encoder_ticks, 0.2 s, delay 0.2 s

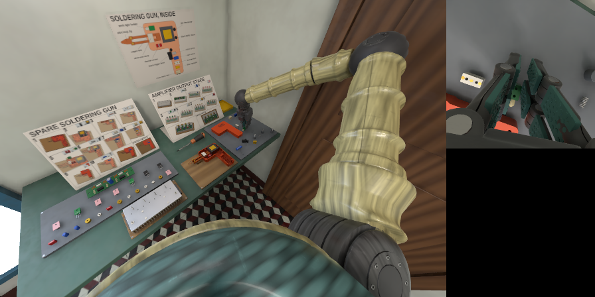R joints 127 53 27 101 -96 -60 -73, 755 -522 853, 16 -32 -93, -90 -44 0, 12. Torso joints 606. Base. Head -27 47. Camera 122 -37 1454, 61 -30 -73, -45 -89 0
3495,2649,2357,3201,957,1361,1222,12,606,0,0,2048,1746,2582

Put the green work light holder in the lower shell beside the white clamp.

3544,2632,2374,3239,991,1301,1254,9,606,0,0,2048,1748,2581
